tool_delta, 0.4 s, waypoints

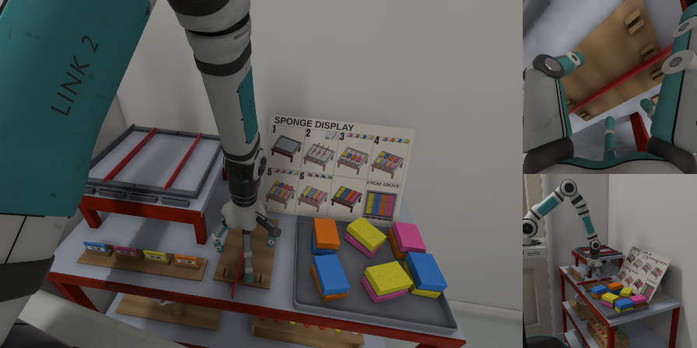R -19 551 416, 0 100 0, -99 0 16, 115, tips 0 -68 147, 113 -37 129, 38 51 147, -38 52 147, -112 -36 130. Base. Camera 596, 3 62 78, 100 -5 0

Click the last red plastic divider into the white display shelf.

R501500503500500500470t500512500i500500500m489486500r511486500l499500499 B500500500
